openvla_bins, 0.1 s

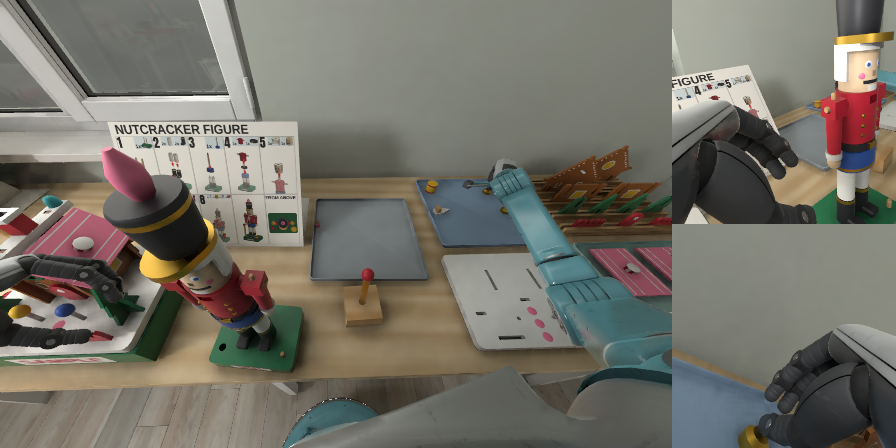R 499 -132 718, 27 26 93, 47 -88 11, 11, tips 15 35 124, 24 60 125, 7 60 125. L -301 111 278, 67 55 50, -38 83 -40, 36, tips 15 -22 124, 24 -72 125, 6 -72 126. Base. Head -16 48. Camera 483, 0 -67 -74

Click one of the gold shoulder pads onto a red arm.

128 126 126 122 127 132 55 128 128 128 128 128 128 128 128 128 128 128 128 128 128 128 95 128 128 128 128 128 128 128 128 128 128 128 128 128 128
